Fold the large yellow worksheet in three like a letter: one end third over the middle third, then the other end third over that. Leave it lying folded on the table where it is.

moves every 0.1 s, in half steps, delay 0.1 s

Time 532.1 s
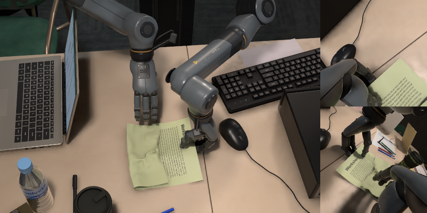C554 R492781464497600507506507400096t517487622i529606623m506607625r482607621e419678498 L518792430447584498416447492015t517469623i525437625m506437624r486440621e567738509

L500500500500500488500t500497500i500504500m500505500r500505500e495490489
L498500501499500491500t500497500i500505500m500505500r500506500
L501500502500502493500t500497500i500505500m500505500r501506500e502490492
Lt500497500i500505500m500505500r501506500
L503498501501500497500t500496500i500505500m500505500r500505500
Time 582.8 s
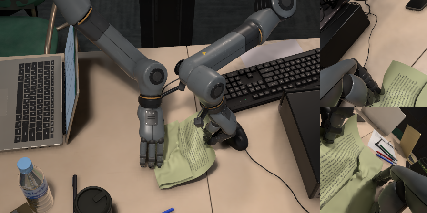C554 R497796433493600498504498400096t516488622i529603625m506604625r482604621e435692491 L533784431463593505408463512000t515462624i524451625m506450626r487452621e580732506

Rt500502501 L491496496500490500500t502503499i501491500m500493498r499490500
L486494497500488500500t502497500i500495501m500498499r500496500
Rt501503501 L483490496500488500500t502503500i501490499m500493500r499493500
Ri500502499 L482490495500490500500t500502500m500497500r500497500
Rt501503501 L482492495500492500500t500508500i501488498m500492500r499492500
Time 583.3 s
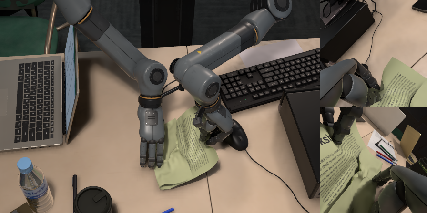C554 R497796433493600498503498400096t517488622i529602625m506604625r482604621e435692491 L530782430463593501407463503003t517462624i524442625m506443624r487443621e577732505

Rt501504501 L486494497500494500500i501491498
Ri500501500r500496500 L493496497i501493499
Rt500508502i500498500m500498500r500495500 Li500500501
Rt500513503i500493501m500495500r501493500 Li500504502
Rt500511503i500494501
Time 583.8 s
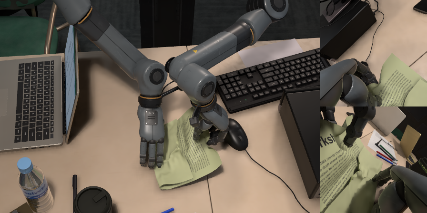C554 R497796433493600498504498400096t516489622i529602625m506604625r483600621e435692491 L527781430463593499407463499018t517469624i525433624m506437624r486437621e574731504

Rt501508502r500496500 Li500504501
Rr500497500 Li500503500
Rt501504501 L499502498
Ri500498500 L498504497
hold
